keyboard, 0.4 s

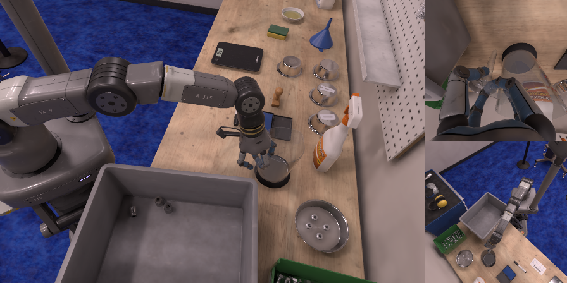R 144 620 361, 26 95 -16, 87 -15 47, 39, tips 0 -24 121, -6 0 115, 0 28 120, -13 0 119. Camera 1666, 2 82 57, 100 -3 0

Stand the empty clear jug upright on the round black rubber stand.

> f1 z4 thumb 0 -33 19 index 28 0 30 middle -1 42 25 ring -37 0 32
